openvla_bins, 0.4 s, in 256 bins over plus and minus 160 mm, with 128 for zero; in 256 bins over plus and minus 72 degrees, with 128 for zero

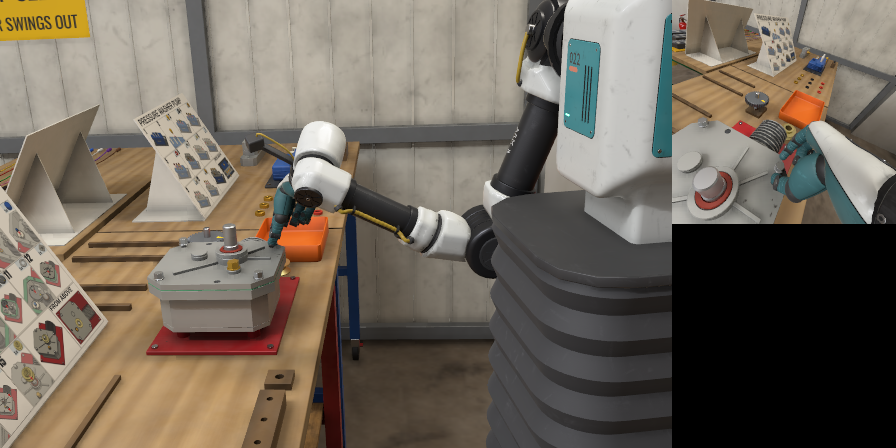R -110 21 1254, -35 89 29, -5 -32 95, 12, tips 15 28 124, 15 66 126, 6 44 74, -10 41 66, -21 39 60. Base. Camera 1442, -4 -94 -32

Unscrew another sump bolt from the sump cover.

128 128 128 128 133 130 31 128 128 128 128 128 128 128 128 128 128 128 128 128 128 128 128 128 128
